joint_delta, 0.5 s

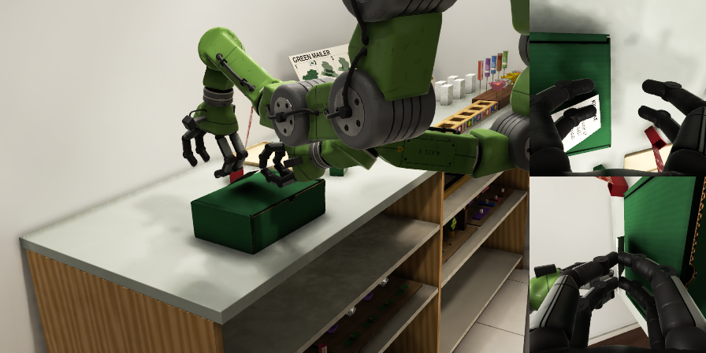R joints -49 -33 39 96 96 79 42, 489 -37 942, 93 -17 -34, -34 1 -94, 0, tips 19 -4 145, 18 6 145, -18 5 146, -18 -5 146. L joints -21 13 54 44 134 120 -21, 611 15 932, 24 0 -97, 97 0 24, 53, tips 19 35 134, 18 -34 134, -18 -34 134, -18 34 134. Torso joints 717. Base. Camera -251 848 1297, 62 -72 -31, -77 -63 -7

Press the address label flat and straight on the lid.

R498507478483493484537500t500519488i500472482m500468480r500531480 L453560419479527436585501t500500500i500499500m500500500r500499499 B500500500
